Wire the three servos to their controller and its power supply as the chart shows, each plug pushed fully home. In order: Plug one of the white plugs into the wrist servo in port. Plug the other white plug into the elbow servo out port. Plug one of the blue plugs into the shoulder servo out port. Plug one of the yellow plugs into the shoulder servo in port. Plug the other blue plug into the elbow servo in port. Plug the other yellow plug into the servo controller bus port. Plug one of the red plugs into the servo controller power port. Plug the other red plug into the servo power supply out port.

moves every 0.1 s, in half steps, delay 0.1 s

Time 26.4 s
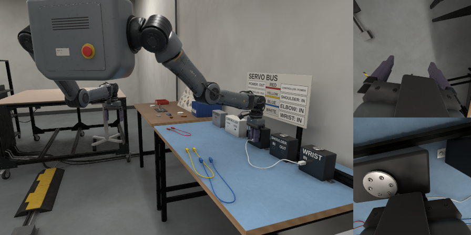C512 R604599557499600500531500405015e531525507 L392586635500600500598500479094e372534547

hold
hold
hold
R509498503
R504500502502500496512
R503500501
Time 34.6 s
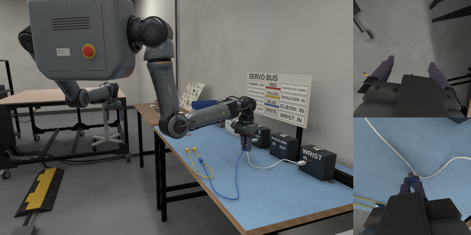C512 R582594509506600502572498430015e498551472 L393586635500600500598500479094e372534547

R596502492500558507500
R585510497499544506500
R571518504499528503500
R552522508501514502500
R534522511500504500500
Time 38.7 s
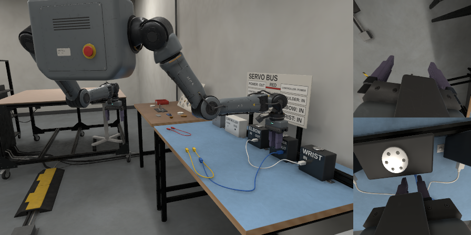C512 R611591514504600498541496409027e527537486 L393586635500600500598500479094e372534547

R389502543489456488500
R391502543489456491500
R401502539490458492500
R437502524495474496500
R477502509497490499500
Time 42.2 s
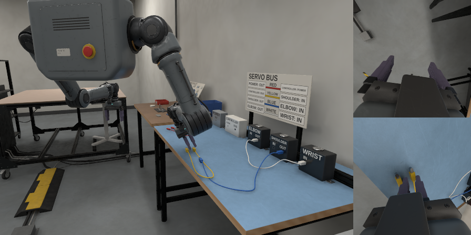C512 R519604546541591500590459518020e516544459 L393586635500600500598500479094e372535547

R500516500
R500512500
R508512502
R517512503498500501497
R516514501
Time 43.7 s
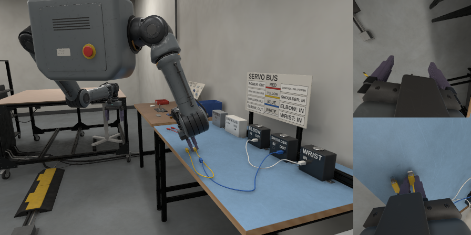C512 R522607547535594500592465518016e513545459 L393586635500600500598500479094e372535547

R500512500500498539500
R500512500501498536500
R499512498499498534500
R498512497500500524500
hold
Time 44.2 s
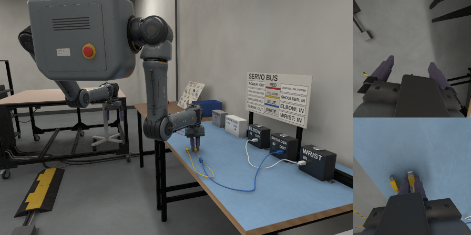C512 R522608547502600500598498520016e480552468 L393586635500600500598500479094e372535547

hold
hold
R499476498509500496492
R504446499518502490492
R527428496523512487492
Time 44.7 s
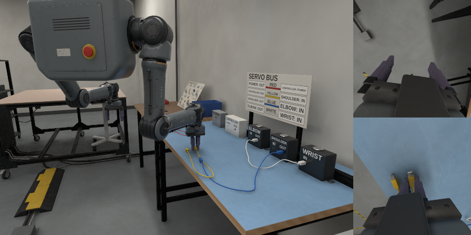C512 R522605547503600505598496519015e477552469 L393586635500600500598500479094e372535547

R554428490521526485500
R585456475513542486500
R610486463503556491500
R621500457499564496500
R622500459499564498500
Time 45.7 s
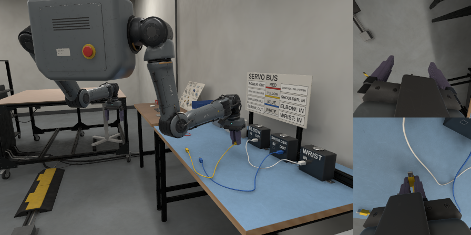C512 R576593530515599501569490428015e495551473 L392586635500600500598500479094e372535547

R610502463504560519500
R600508472503550515500
R585516485502534511500
R562522498501518504500
R542524508
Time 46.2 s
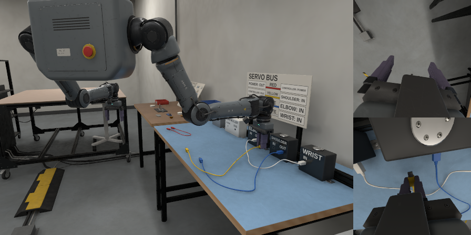C512 R603596523500600500532500405015e518542486 L393586635500600500598500479094e372535547

R519516506500500500500
hold
hold
hold
R505502504
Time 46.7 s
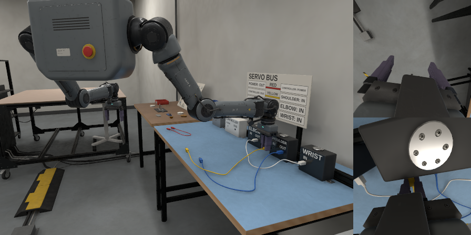C512 R607599524500600500530500405015e523539488 L393586635500600500598500479094e372535547

R511502505
R514498503
R513498501
R509500503
R508500504
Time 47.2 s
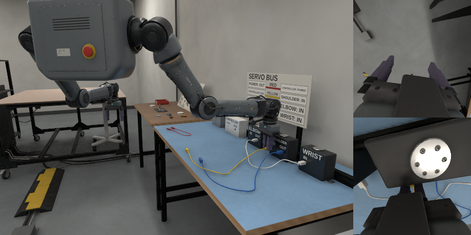C512 R610599524500600500531500405015e526537489 L393586635500600500598500479094e372535547

R509500503
R511500502
R512500504
R513498505
R516498506
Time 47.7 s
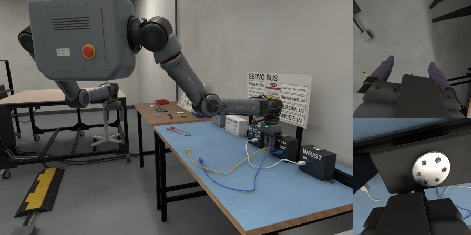C512 R612599525499600500531500405015e529535490 L392586635500600500598500479094e372535547

R519498506
R522500507
R525500507
hold
hold
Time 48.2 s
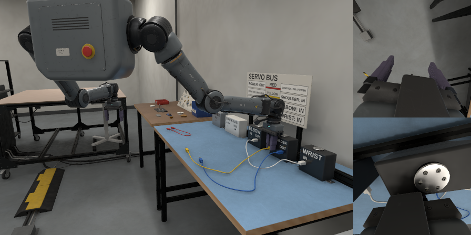C512 R614599526498600500531500405015e533531492 L392586635500600500598500479094e372534547

hold
R509500503
R503500501502500496512
R503500501501500497500
hold
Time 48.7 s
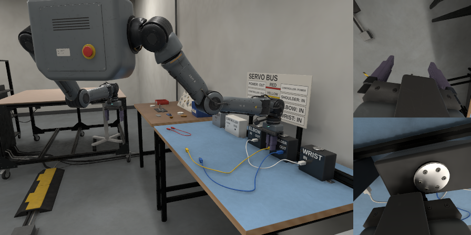C512 R614599526499600500531500405015e531532491 L393586635500600500598500479094e372535547

R503500501
R499496498
R493478497
R485460496501500497500
R463464492503500493500
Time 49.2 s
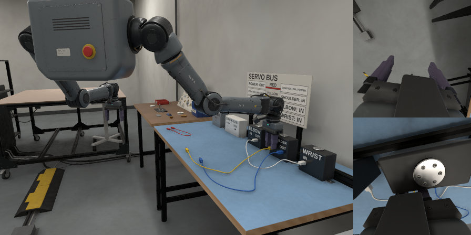C512 R613595526500600500531500405027e531533491 L393586635500600500598500479094e372535547

R440482483505500489493
R440496480505500489500
R454500483503500491500
R478500493
R494500499502500499500
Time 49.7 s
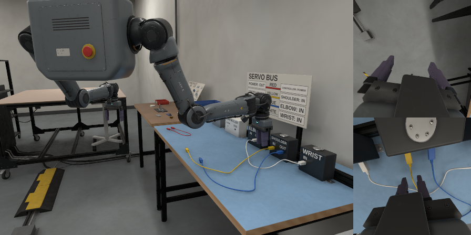C512 R601591522510599504531501405025e514545484 L392586635500600500598500479094e372535547

hold
hold
hold
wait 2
B503502500
B508506501
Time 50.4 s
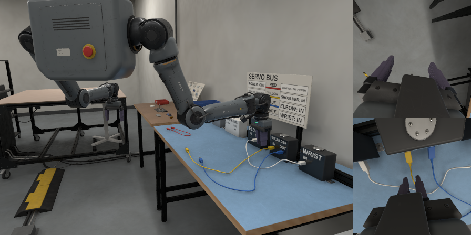C512 R601591522510599504531501405020e513545484 L393586635500600500598500479094e372535547

B512509501
B509507501
hold
hold
hold
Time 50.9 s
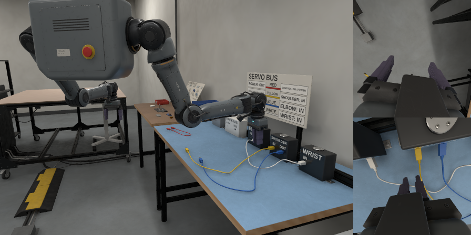C512 R598591527510599504531501405020e510545489 L390586640500600500598500479094e370534551

hold
hold
hold
hold
hold
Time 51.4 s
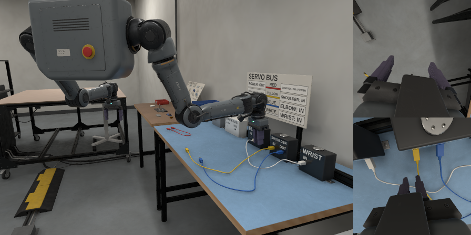C512 R599591526510599504531501405020e511545488 L390586639500600500598500479094e370535551

R503494501499498498500
R508484497495494493500
R514474495491490487500
R515462497486486480500
R512454504484480477500
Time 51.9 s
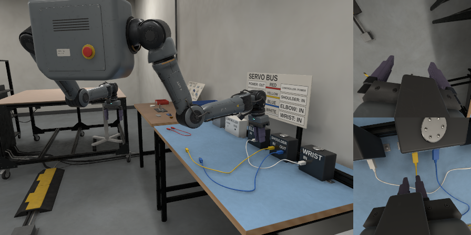C512 R601587526517599500536494407020e512545485 L390586639500600500598500479094e370535551

R505448511482474474500
R489450520479468473500
R471458528479462473500
R449470535477456474500e525484427
R423486536476452480500e528476425
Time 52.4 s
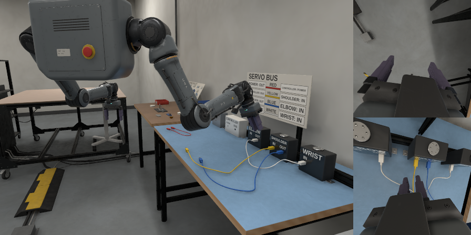C512 R597574531543590491557466425020e516544470 L390586639500600500598500479094e370534551

R400506531478450486500e523474428
R379524518477448492500
R365538501476448497500
R357546482478450503500e517464437
R355548466480454509500e517464444
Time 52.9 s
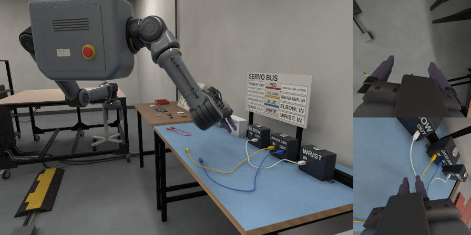C512 R565579535555583497579447470020e523536450 L390586639500600500598500479094e370535551

R359546451480460514500e513468452
R373540442481464515500e508470458
R390530440484470516500e505474465
R412522447486478515500
R437514458490486510500
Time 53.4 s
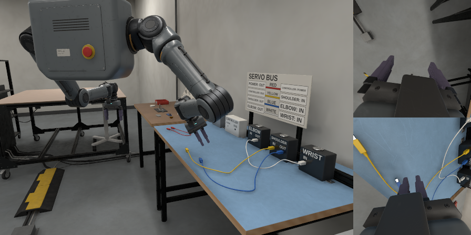C512 R530589520545589500589455508020e529525437 L390586639500600500598500479094e370535551

R460508474493492507500
R485502489
hold
R501500502500500500500
hold
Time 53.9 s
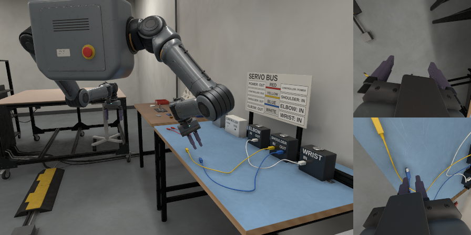C512 R523591515541591498590459515020e529523434 L390586639500600500598500479094e370535551

hold
R502512496
R502526489
R501538484
R503544483500502500500
R503540483
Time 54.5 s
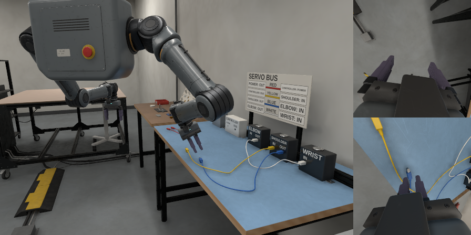C512 R524596513541591498590459515020e528524433 L390586639500600500598500479094e370535551

R503532486
R502526492
R501522497
R500518500
R500512500
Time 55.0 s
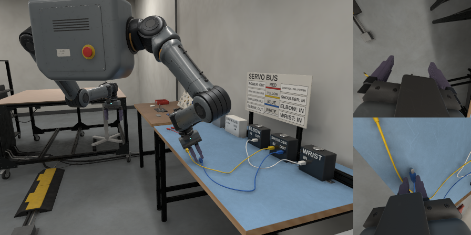C512 R524605510542591497590459514020e525525431 L390586639500600500598500479094e370535551

R508510502
R517510503500500500497
R516512501
hold
R497506499499500503497
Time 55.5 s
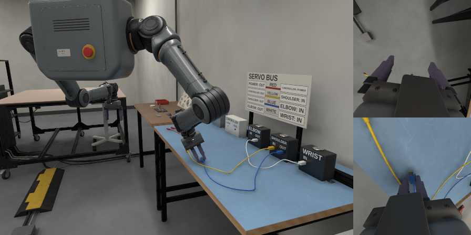C512 R527606511542591498590458514019e523526431 L391586639500600500598500479094e370535551

R497504499498500501497
hold
hold
R500504500500500500497
Re492508506
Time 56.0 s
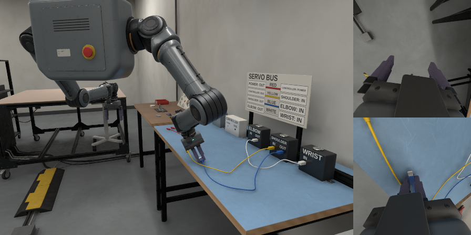C512 R527606511542591497590459514016e522526430 L390586639500600500598500479094e370535551

hold
Re491514511
Re490518514
Re488524521
Re484530526
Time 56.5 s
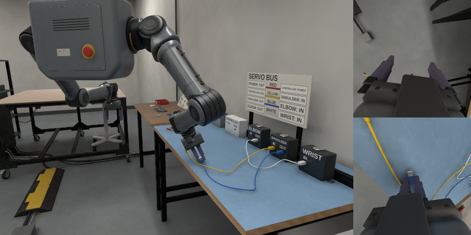C512 R527606511541591498590459514015e521527431 L390586639500600500598500479094e370534551

Re483526521
R496504505500500507500
R496506505501500516500
R498506501502500520500
R501506497500498522500
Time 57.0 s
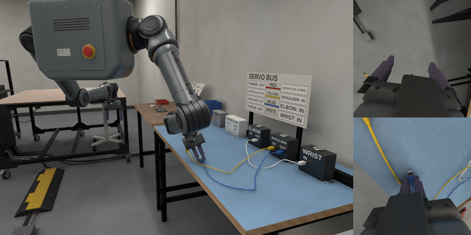C512 R527607512536593498592465514016e506536431 L391586639500600500598500479094e370534551

R501508497501498526500
R501510497502500528500
R501512497502500530500
R499512496501498533500
R498512497503500525500
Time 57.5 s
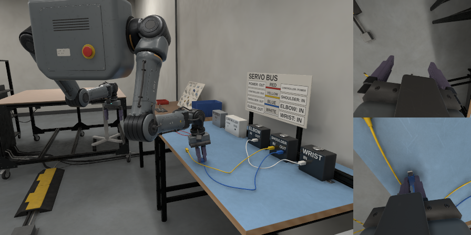C512 R528608512511599499598489515016e466545444 L390586639500600500598500479094e370534551

hold
R497508495499500503500
hold
R498506497498500501490
hold
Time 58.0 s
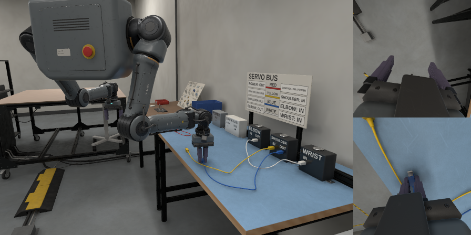C512 R528608512500600501599500515016e460547454 L390586639500600500598500479094e370534551

Re512502496
hold
R498492497500500500500e512500489
R498466497504500495500e514496471
R510438508506506488500e527494462
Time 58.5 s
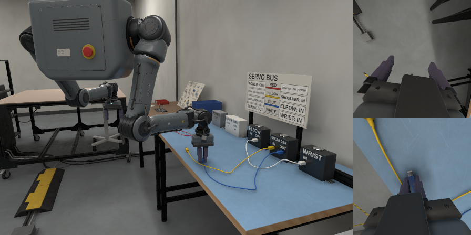C512 R527608511500600500599500515015e462548452 L390586639500600500598500479094e370534551

R529424524508516487500e558496465
R551436545506530488500e590506489
R574468568502548492500
R587492581501558494500
R591498583502562496500
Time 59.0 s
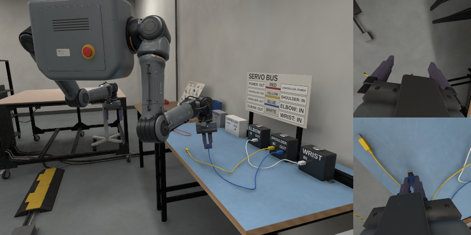C512 R538593520512599503599489492015e482548448 L390586639500600500598500479094e370535551

R587500583502562499500
R588500582501562502500
R587500583503560505500
R587500583506560505500
R585502585507562507500
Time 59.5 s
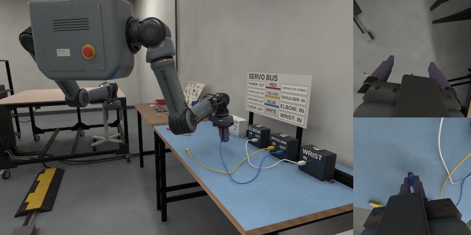C512 R562593544511599497577490437015e505548477 L390586639500600500598500479094e370535551

R585502585507562510500
R583504578507554510500
R576510564505542507500
R562518544503526505500
R547524526503510501500
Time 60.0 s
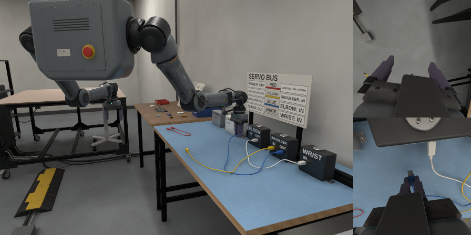C512 R585594565500600499535499406015e517532514 L390586639500600500598500479094e370535551

R528520512
R511512505
hold
hold
hold
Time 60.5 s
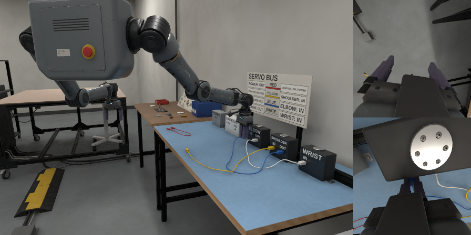C512 R592598569500600500531500405015e523524521 L390586639500600500598500479094e370535551

R504502499
R507502500
R510500500
R511502502
R511500502
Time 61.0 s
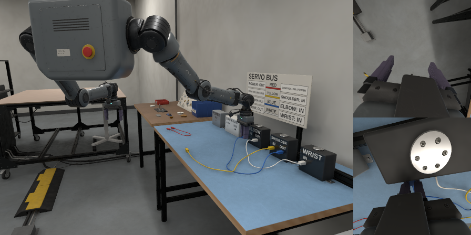C512 R593598569500600500531500405015e524522521 L390586639500600500598500479094e370535551

R509500503
R509500503
R509500503
R512498504
R515498504
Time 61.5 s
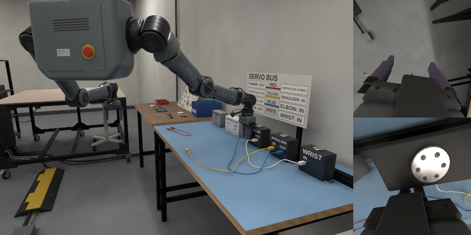C512 R596599570500600500531500405015e527519523 L390586639500600500598500479094e370535551

R518498505
R521498505
R523498506
R523498506
hold
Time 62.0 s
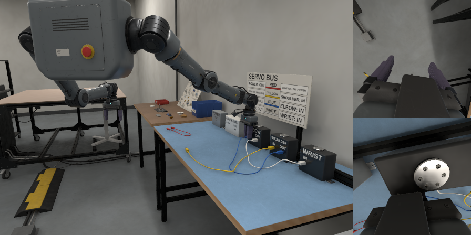C512 R599599571499600499531500405015e532512524 L390586639500600500598500479094e370535551

hold
hold
R511498502e496504501
R504500499502500496512e487514502
hold
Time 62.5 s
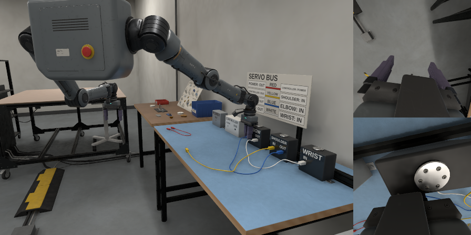C512 R599599571499600499531500405015e532510524 L390586639500600500598500479094e370535551

hold
R504498499
hold
hold
R497498499
